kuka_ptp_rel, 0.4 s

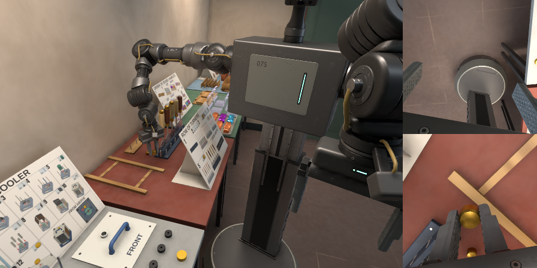R joints 22 90 -65 124 -55 -20 47, 219 -506 118, -6 2 -100, 94 -33 -6, 24. L joints 129 21 -129 85 -71 38 147, 581 251 465, 0 0 -100, 0 -100 0, 110. Torso joints 837. Camera 917 219 747, -74 -48 -47, -56 83 3

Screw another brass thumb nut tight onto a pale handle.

R: PTP_REL {A1 -0.78, A2 17.26, A3 -6.16, A4 -1.50, A5 9.98, A6 13.46, A7 -47.95}
R: GRIP(0.0)
L: PTP_REL {A1 0.00, A2 -0.02, A3 0.06, A4 0.09, A5 0.00, A6 -0.05, A7 0.12}
